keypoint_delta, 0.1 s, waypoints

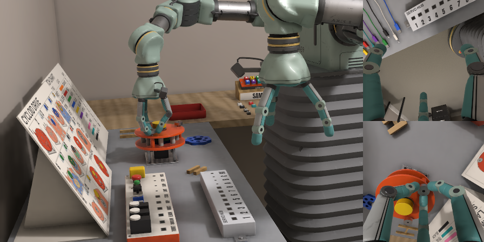R -104 390 1547, 0 100 0, -100 0 4, 19, tips 0 -17 146, 15 8 146, -15 9 146. L 184 285 1078, 0 100 0, -21 0 98, 142, tips 0 82 147, 71 -41 147, -71 -41 147. Base. Camera 494, -1 23 97, 100 6 0

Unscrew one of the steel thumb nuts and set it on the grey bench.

R499499500483501513519501487t500508497i490495495m510494495 L500500500500500500500500500 B499500500
